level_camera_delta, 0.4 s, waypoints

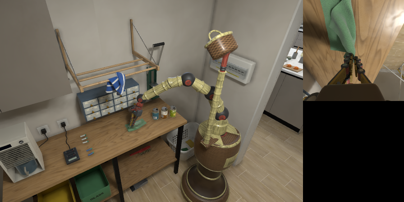R -181 1140 1262, -34 93 -12, 59 11 -80, 3. Camera 2130, 0 57 82, 100 0 0

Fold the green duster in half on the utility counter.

R533529450511494495497
